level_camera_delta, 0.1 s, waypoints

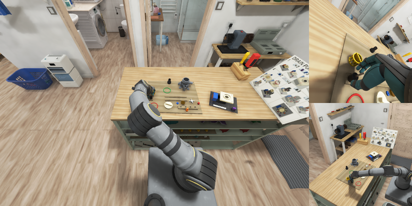R -28 625 543, 0 100 0, 53 0 85, 29, tips 13 18 105, 20 60 105, 5 60 106. Base. Head 0 53. Camera 678, 0 80 60, 100 0 0

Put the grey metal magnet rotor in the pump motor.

R501511500500499500499t500500500i500500500m500501500 B499499500 E501500
